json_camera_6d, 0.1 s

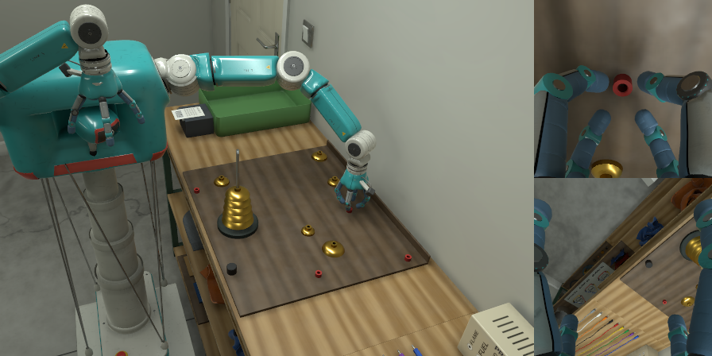R -348 -118 1053, -4 80 60, 94 -17 29, 126, tips 0 -73 123, 72 0 123, 0 72 123, -72 0 123. L 261 77 1512, -3 80 59, -41 53 -74, 35, tips 0 24 123, 24 0 123, 0 -24 123, -24 0 123. Base. Camera 998, 3 -80 -60
{"right": {"position": [-0.348, -0.118, 1.053], "rotation": [-0.335, -0.572, 0.749, 0.941, -0.173, 0.289], "gripper": 0.126, "thumb": [0.000, -0.073, 0.123], "index": [0.072, 0.000, 0.123], "middle": [0.000, 0.072, 0.123], "ring": [-0.072, 0.000, 0.123]}, "left": {"position": [0.261, 0.077, 1.512], "rotation": [0.911, 0.269, -0.314, -0.412, 0.532, -0.740], "gripper": 0.035, "thumb": [0.000, 0.024, 0.123], "index": [0.024, 0.000, 0.123], "middle": [0.000, -0.024, 0.123], "ring": [-0.024, 0.000, 0.123]}, "base": [0.000, 0.000, 0.000]}

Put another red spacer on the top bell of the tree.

{"right": {"position": [-0.348, -0.118, 1.053], "rotation": [-0.335, -0.572, 0.749, 0.941, -0.173, 0.289], "gripper": 0.126, "thumb": [0.000, -0.073, 0.123], "index": [0.072, 0.000, 0.123], "middle": [0.000, 0.072, 0.123], "ring": [-0.072, 0.000, 0.123]}, "left": {"position": [0.260, 0.090, 1.523], "rotation": [0.910, 0.270, -0.313, -0.412, 0.532, -0.740], "gripper": 0.035, "thumb": [0.000, 0.024, 0.123], "index": [0.024, 0.000, 0.122], "middle": [0.000, -0.024, 0.123], "ring": [-0.024, 0.000, 0.123]}, "base": [0.000, 0.000, 0.000]}
